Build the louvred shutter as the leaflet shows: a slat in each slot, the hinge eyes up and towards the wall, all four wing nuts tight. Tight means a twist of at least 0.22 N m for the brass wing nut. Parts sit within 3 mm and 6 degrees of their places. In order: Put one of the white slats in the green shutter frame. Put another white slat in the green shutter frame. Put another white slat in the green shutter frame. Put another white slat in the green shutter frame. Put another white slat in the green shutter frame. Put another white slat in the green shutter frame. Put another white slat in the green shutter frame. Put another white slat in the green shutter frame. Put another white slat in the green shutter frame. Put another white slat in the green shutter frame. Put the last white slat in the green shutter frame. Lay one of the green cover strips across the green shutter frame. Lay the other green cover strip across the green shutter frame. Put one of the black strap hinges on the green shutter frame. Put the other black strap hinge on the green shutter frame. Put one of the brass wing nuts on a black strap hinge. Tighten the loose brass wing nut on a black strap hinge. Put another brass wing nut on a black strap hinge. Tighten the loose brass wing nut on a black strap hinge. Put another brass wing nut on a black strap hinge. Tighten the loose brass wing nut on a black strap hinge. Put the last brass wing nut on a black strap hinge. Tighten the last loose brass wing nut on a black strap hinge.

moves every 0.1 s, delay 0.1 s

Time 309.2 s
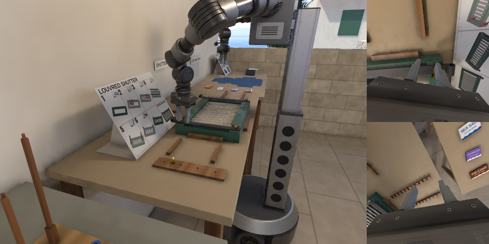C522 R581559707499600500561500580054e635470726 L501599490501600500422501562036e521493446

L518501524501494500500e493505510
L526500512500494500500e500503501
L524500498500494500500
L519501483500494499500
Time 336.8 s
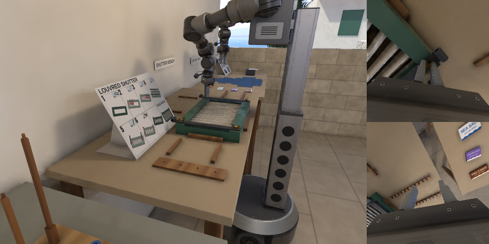C522 R581559707500600500561500580054e635470726 L541601607500600500481500598013e515498563

L502500499500542499500
L502500498500528500500
L502500498500513500500
hold
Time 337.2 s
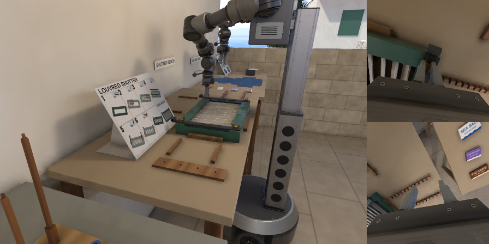C522 R581559707500600500561500580054e635470726 L541601608500600501526499596013e515498563

hold
L500500499500500500500
hold
hold
hold
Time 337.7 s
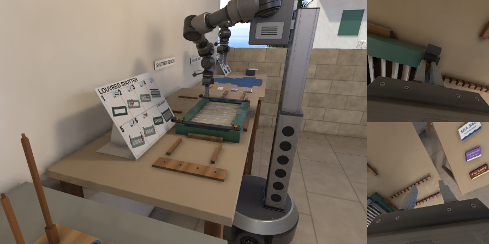C522 R581559707499600500561500580054e635470726 L541601608500600501527499596013e515497563

L500500500
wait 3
L500500500500500500514
L500500500500500500512
hold
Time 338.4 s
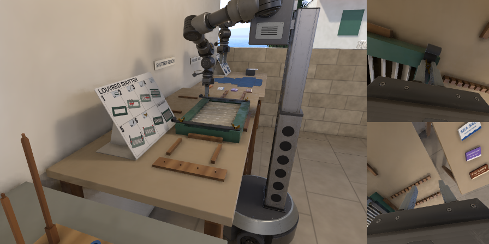C522 R581559707499600500561500580054e635470726 L541601608500600501527499596015e515497563

hold
hold
L500493499500501500500
L501483498499501500515
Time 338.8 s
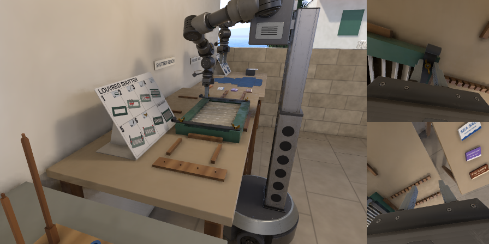C522 R581559707499600500561500580054e635470726 L541601608500600501527500596025e515498564

L506470496
L513459493
L519454491
L523456490
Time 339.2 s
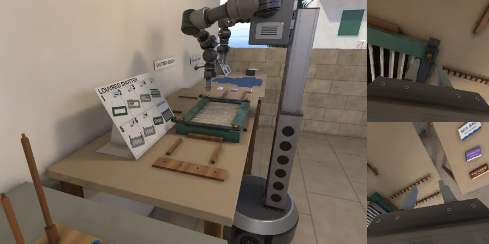C522 R581559707500600500561500580054e635470726 L544588606500600500528500596040e513490563

L524462491
L522470494e503479508
L517478496e503483507
L510486496e502490504
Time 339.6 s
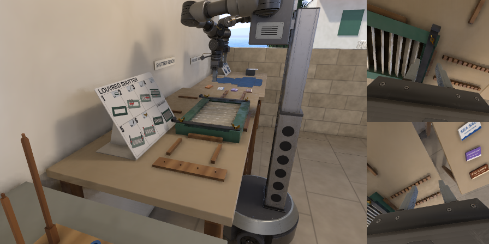C522 R581559707499600500561500580054e635470726 L553573603499600500528500596040e512481565

L506492497e500495501
Le500497500
hold
hold
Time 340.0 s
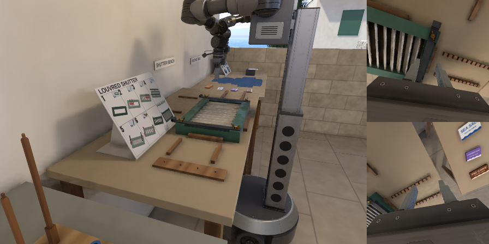C522 R581559707500600500561500580054e635470726 L555570602500600500528500596040e513478566

hold
hold
hold
hold
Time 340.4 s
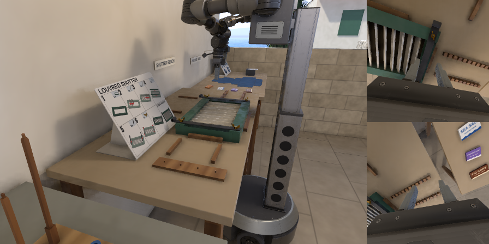C522 R581559707500600500561500580054e635470726 L555571602500600500528500596040e513478566

hold
hold
hold
hold
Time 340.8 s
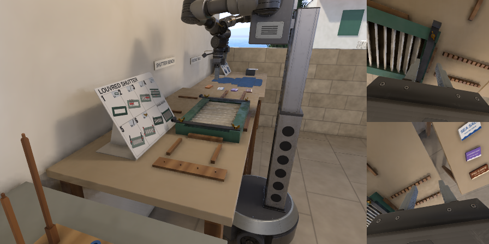C522 R581559707499600500561500580054e635470726 L555571602500600500528500596040e513478566

done
